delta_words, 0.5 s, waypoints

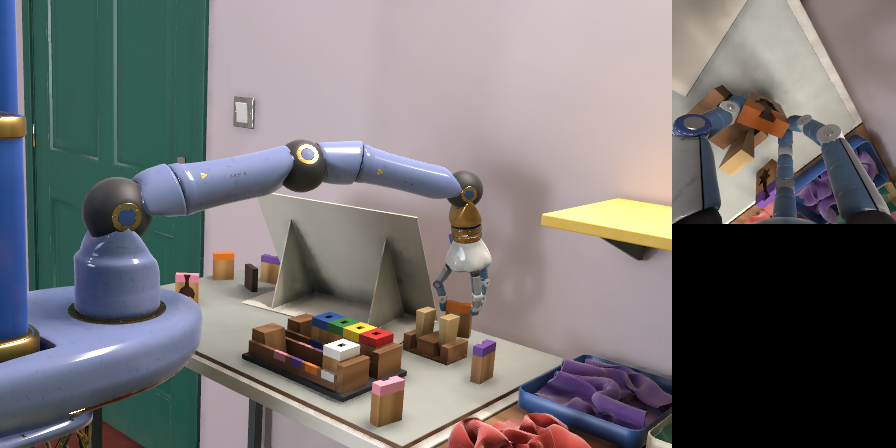R 304 470 1528, 17 97 14, 92 -11 -37, 36, tips 0 -56 148, 8 7 148, -8 7 148. Base. Camera 574, 1 20 98, 100 -6 0

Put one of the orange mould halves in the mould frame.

R left 16 up 78 near 32 ccw 4 tipright 2 close 15t500514500i497491497m503491497 B500500500
